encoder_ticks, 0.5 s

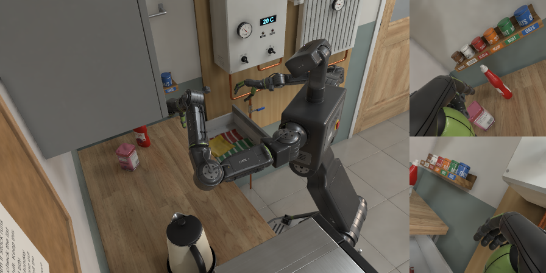R joints 8 74 -19 122 30 -19 55, 499 -263 1037, 52 37 -77, 79 15 60, 52, tips 15 13 124, 21 80 125, 4 80 125, -13 81 121, -27 83 110. L joints 90 63 -59 111 69 -78 38, 524 271 1220, 26 -4 -96, -95 14 -27, 72, tips 15 13 123, 15 -106 124, 6 -44 74, -10 -40 66, -22 -39 59. Torso joints 463. Base. Camera -269 1084 2002, 48 -61 -62, -83 -56 -9
2138,2891,1831,3439,2394,1834,2673,52,15,13,124,21,80,125,4,80,125,-13,81,121,-27,83,110,3078,2764,1380,3309,2833,1161,2476,72,15,13,123,15,-106,124,6,-44,74,-10,-40,66,-22,-39,59,463,0,0,2048

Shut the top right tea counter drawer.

1933,2781,1940,3275,2280,2217,2540,52,15,13,124,21,80,125,4,80,125,-13,80,121,-27,82,110,3079,2763,1381,3308,2834,1159,2476,72,15,13,123,15,-106,124,7,-44,74,-10,-40,65,-22,-39,59,462,0,0,2048
